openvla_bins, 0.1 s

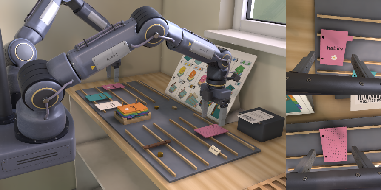R 254 84 1161, -1 94 35, 49 31 -82, 83. L -155 -90 1622, -1 94 34, 48 31 -82, 83. Base. Camera 552, 1 -94 -35

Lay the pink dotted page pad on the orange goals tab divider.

128 130 128 128 128 128 193 128 128 128 128 128 128 194 128 128 128
